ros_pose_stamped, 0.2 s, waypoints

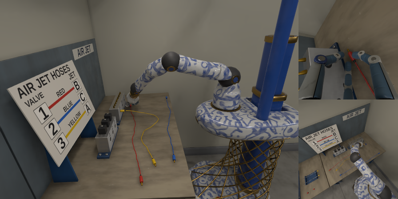R 654 -270 36, 30 -65 -70, -30 63 -71, 23, tips 0 -20 146, 17 10 146, -17 10 146. Base. Camera 448 884 572, 5 -91 -41, -100 -3 -6
pose: {position: {x: 0.6539, y: -0.2705, z: 0.0357}, orientation: {x: -0.202, y: 0.900, z: -0.378, w: 0.081}}
gripper: {position: 0.0235}
thumb: {thumb_x: 0.0000, thumb_y: -0.0200, thumb_z: 0.1463}
index: {index_x: 0.0170, index_y: 0.0099, index_z: 0.1463}
middle: {middle_x: -0.0169, middle_y: 0.0098, middle_z: 0.1464}
base: {forward: 0.0000, left: 0.0000, turn_left: 0.000}

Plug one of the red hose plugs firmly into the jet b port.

pose: {position: {x: 0.6580, y: -0.2752, z: 0.0245}, orientation: {x: -0.198, y: 0.901, z: -0.378, w: 0.081}}
gripper: {position: 0.0238}
thumb: {thumb_x: 0.0000, thumb_y: -0.0201, thumb_z: 0.1463}
index: {index_x: 0.0170, index_y: 0.0104, index_z: 0.1467}
middle: {middle_x: -0.0174, middle_y: 0.0103, middle_z: 0.1468}
base: {forward: 0.0002, left: 0.0000, turn_left: 0.000}
